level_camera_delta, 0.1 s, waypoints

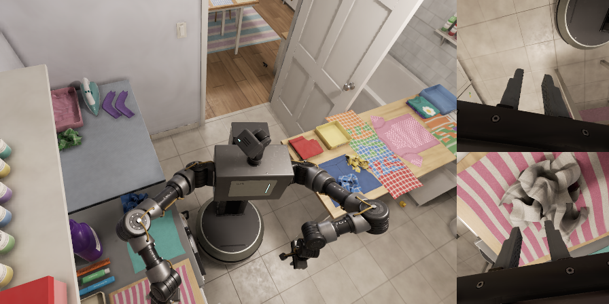R -137 1293 99, 0 100 0, -99 0 -12, 34. L 413 1235 256, 0 100 0, 1 0 100, 28. Base. Camera 2238, 8 83 56, 100 -9 0

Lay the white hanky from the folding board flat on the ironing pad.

R496523497500501500496 L499499499500500500500 B500500500
